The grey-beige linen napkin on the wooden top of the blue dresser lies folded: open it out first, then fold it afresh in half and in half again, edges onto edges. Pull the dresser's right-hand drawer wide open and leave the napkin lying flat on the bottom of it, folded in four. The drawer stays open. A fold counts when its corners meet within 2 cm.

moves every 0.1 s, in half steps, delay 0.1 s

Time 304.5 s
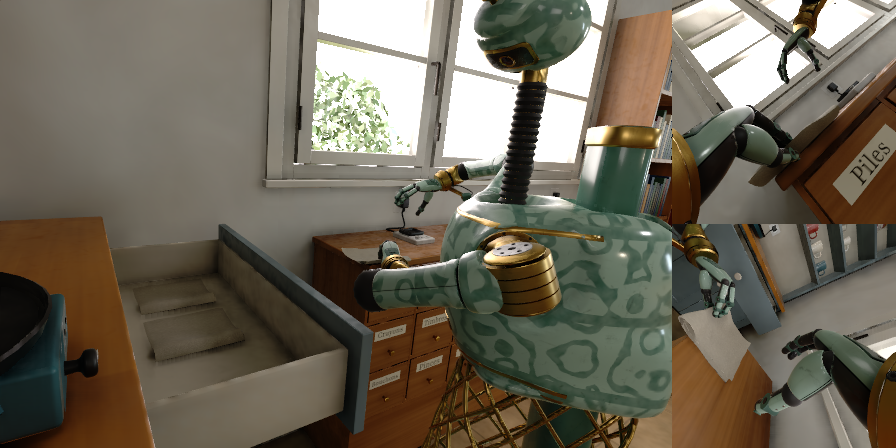C513 R559551536452586515418462458072t513497604i518582605m504582605e616513491 L539581497487556582509583445001t513470606i518456606m503456607e521564399

R502496496 L501496498i498514494
R502486496e497490505 L501486498t500476491m500509495e503490504
R501472498e497476507 L502474496e504476502
R501462498e497466507 L502462496e503462504
R502452496e496462505 L502452496e502454505
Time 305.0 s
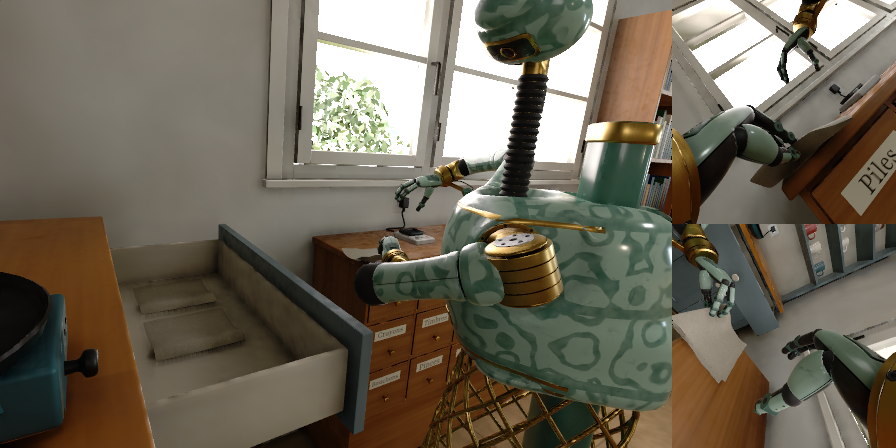C513 R559546536452586515418462458072t513497604i518582605m504582605e615509491 L538577497487556582509583445001t514471606i523459605m502456607e521561399

R502450496e496460505 L501448498e500454504
R502456496e497462505 L501454498e503458504
R502458496e497462507 L502458496e503458504
R502458496e497462507 L502458496e503458504
R501458498e497464507 L501458498e503460504
